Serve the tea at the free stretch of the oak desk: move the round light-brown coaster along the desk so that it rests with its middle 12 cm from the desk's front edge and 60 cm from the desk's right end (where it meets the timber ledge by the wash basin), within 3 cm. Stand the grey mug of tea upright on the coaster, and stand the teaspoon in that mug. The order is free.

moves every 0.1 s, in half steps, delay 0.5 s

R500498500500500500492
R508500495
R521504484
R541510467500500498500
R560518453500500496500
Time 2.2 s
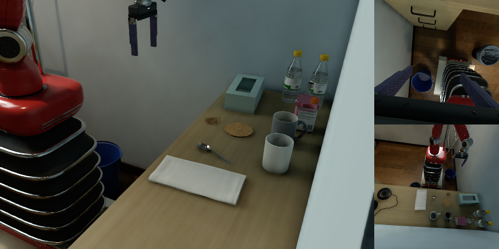C529 R463599575500600500456500410128

R575524444500498494500
R581526438498496494500
R581526436498496494500
R581526438498496494500
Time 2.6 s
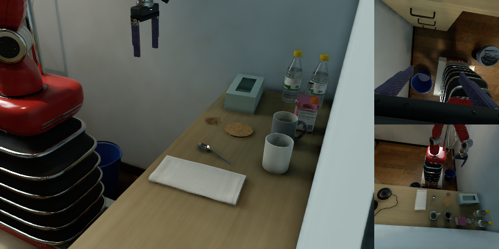C529 R468600572500600500456500410120

R581526438498496494500
R581526436498494494500
R581524436499492492500
R581524438497492492500
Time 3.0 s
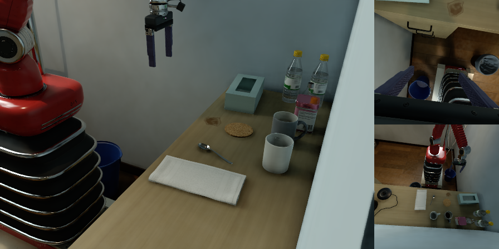C529 R484606559503600500458502409120

R581524438496492494500
R581526438496492494500
R581524436496492494500
R581524436496490494500
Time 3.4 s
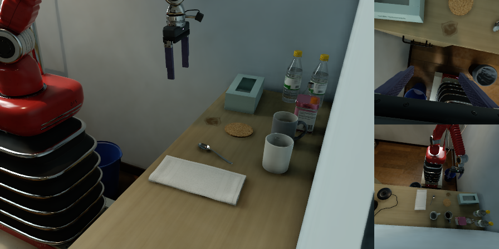C529 R502612545507600500463503407120

R581524438496490494500
R581526440496490494500
R581530440496490494500
R579536442496490494500
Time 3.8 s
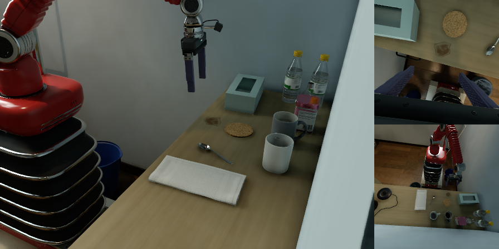C529 R519618532510599499468502405120

R576544450496490494500
R572554458496492494500
R558552473
R539540485498498498500
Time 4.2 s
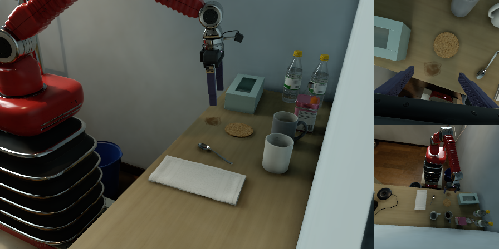C529 R536625518513599498476501403120

R523524494
hold
hold
hold
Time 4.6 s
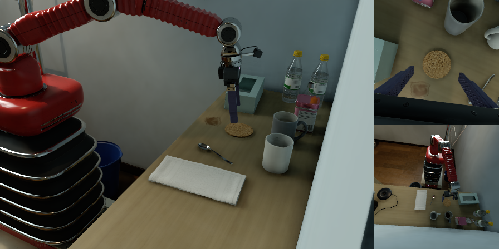C529 R551636509516599497481500402120

hold
R500496502
R500494502
R500492502
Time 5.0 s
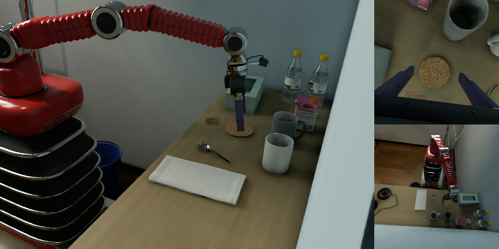C529 R554639508516599497482500402120

hold
hold
R500498500500500500503
R500508502
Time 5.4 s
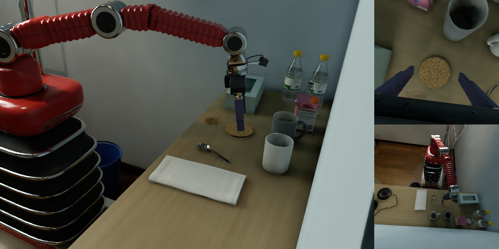C529 R554639509517599497482500402120

R500520504
R502532506
R502540506500498500487
R502536504
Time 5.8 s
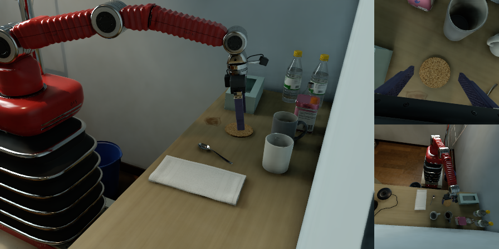C529 R554639509517599497482500402120

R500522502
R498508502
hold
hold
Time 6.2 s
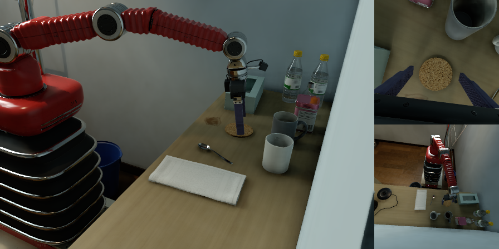C529 R554646510516599497482500402123

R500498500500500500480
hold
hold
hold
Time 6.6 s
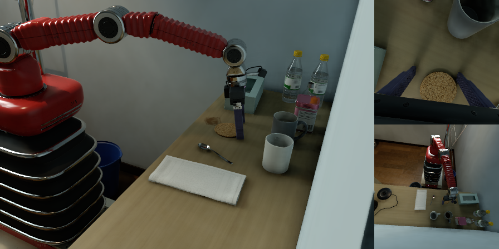C529 R554649510517599497482500402110

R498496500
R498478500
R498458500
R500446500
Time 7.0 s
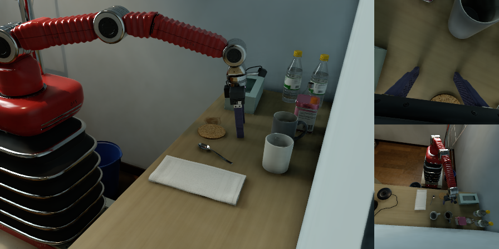C529 R554649510517599497482500402090

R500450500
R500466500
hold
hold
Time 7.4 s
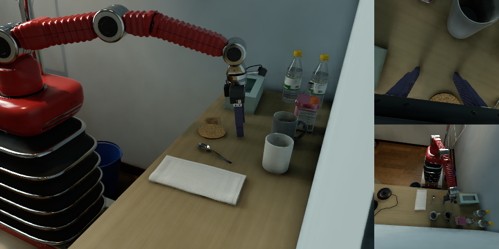C529 R554645510517599497482500402090

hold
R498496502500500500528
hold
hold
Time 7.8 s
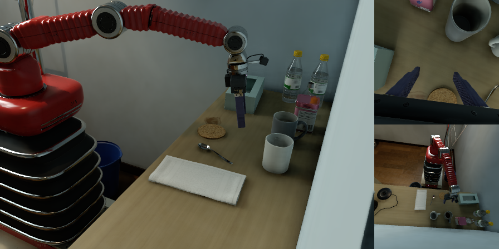C529 R554639510517599497482500402090

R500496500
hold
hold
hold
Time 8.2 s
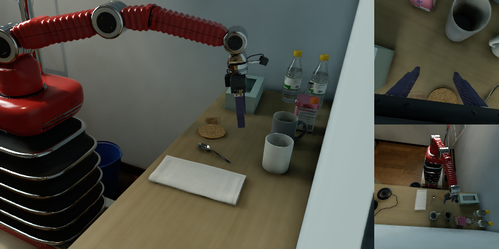C529 R554639510517599497482500402090

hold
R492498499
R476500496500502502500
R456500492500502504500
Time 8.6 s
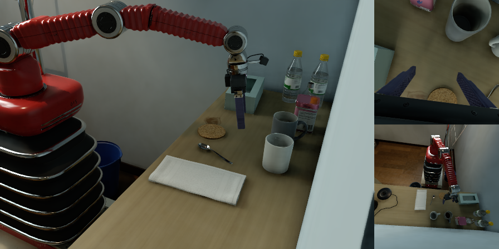C529 R554639510517599497482500402118

R439504491502504506500
R427506490501504508500
R421508488501504510500
R429514490501504510500
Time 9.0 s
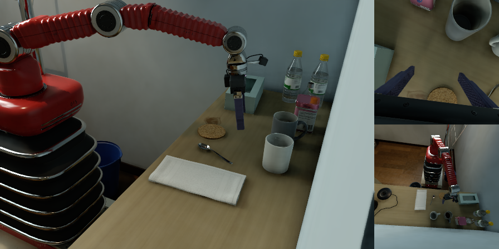C529 R552639510516599497482500402118

R445528492501502508500
R464534495502502506492
R482530497
R494520500
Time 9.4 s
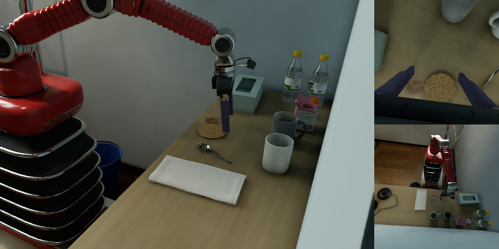C529 R537642507511599497479500402118

hold
hold
R500498500500500500479
hold
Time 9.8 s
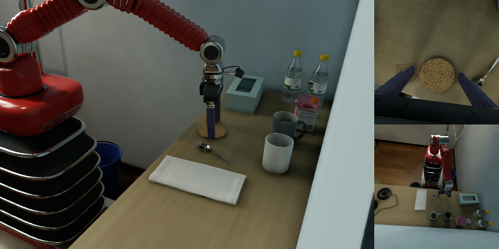C529 R529648506507600498478500403118

hold
hold
R500496502
R500478500
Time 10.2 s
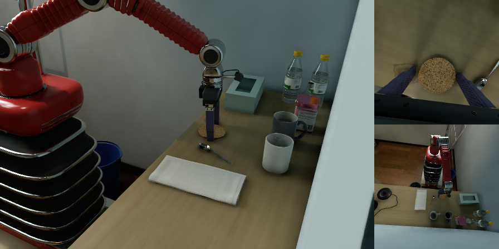C529 R529649506506600499478500403102

R500458500
R500446500
R498450500
R498468500
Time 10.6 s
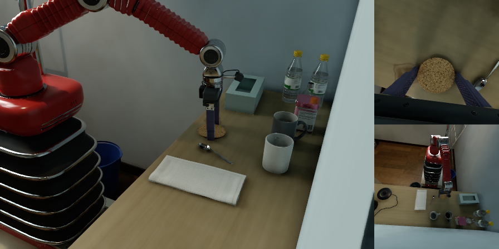C529 R529649506506600499478500403099

hold
R500496500
hold
R498496498
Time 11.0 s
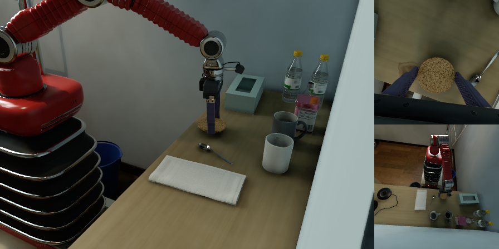C529 R529641506506600499478500403099

R491496483500502500500
R483496463500506500500
R473498434500512500500
R465498411500516500500
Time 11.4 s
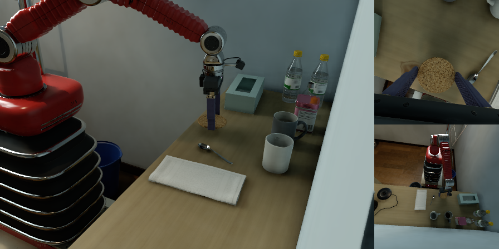C529 R529639506506600499478500403099

R460498398500516500500
R458496396498516500500
R458496394498518500500
R458496394498518500500
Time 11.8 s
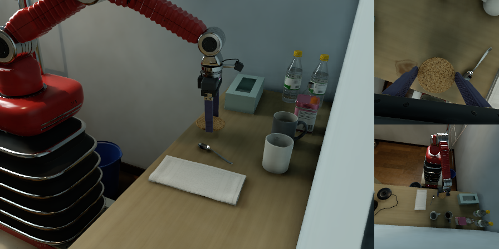C529 R526639498506600498473500404099

R458498396500518500500
R458496396500518500500
R460496396498518500500
R460496396498516500500
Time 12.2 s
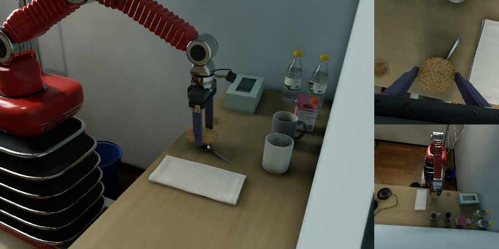C529 R517639476506600497461500408099

R458496396498516500500
R458496394500518500500
R460496394500518500500
R458498396500516502500
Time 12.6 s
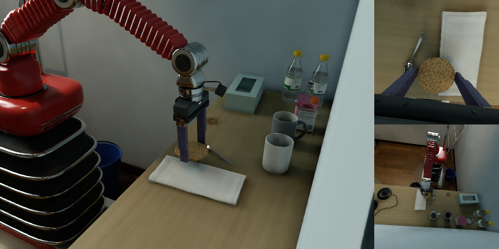C529 R508639453506600497449500414099

R458498396498514500500
R460502396498514500500
R465518407498514500500
R470538423498512500500
